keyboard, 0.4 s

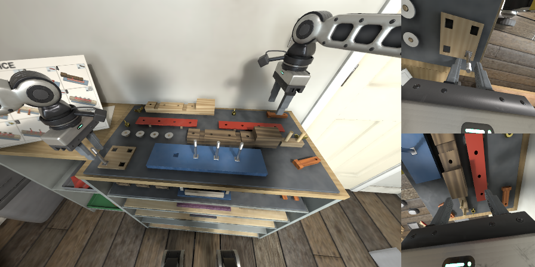R 261 256 398, 0 100 0, 7 0 100, 70. L -335 338 259, 0 100 0, -7 0 -100, 30. Base. Head 0 45. Camera 420, 0 71 71, 100 0 0

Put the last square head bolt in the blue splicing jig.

L> x30
